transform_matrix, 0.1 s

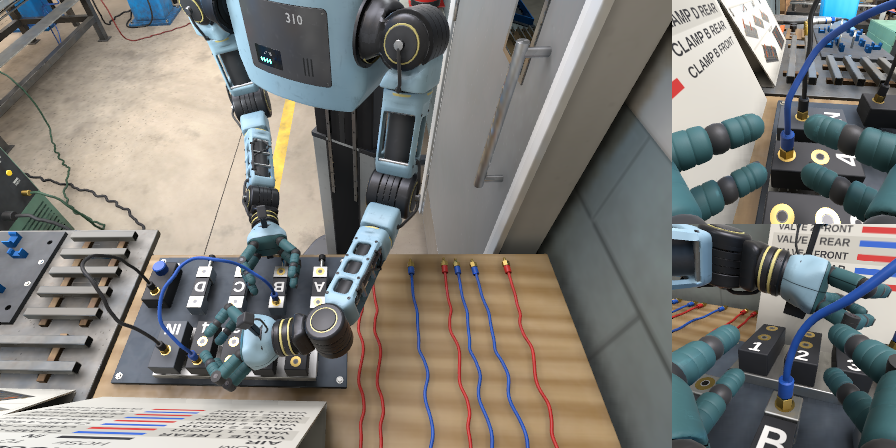R 417 136 951, 71 70 0, 70 -71 8, 61, tips 19 -38 131, 19 39 131, -19 39 131, -19 -39 131. L 590 126 966, 55 -81 -20, -83 -56 1, 22, tips 19 19 109, 19 -19 109, -19 -19 109, -19 19 109. Base. Camera 670 483 1591, -52 -38 -77, -53 84 -6
right matrix: -0.050 0.702 0.710 0.417 0.057 -0.708 0.704 0.136 0.997 0.076 -0.005 0.951; gripper: 0.061; thumb: 0.019 -0.038 0.131; index: 0.019 0.039 0.131; middle: -0.019 0.039 0.131; ring: -0.019 -0.039 0.131
left matrix: 0.124 -0.827 0.549 0.590 -0.157 -0.563 -0.812 0.126 0.980 0.015 -0.200 0.966; gripper: 0.022; thumb: 0.019 0.019 0.109; index: 0.019 -0.019 0.109; middle: -0.019 -0.019 0.109; ring: -0.019 0.019 0.109
base: 0.000 0.000 0.000

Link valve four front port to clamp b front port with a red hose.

right matrix: -0.053 0.702 0.710 0.407 0.055 -0.708 0.704 0.128 0.997 0.077 -0.001 0.960; gripper: 0.060; thumb: 0.019 -0.039 0.131
left matrix: 0.270 -0.776 0.571 0.575 -0.281 -0.630 -0.724 0.154 0.921 0.035 -0.388 0.973; thumb: 0.019 0.020 0.109; ring: -0.019 0.020 0.109
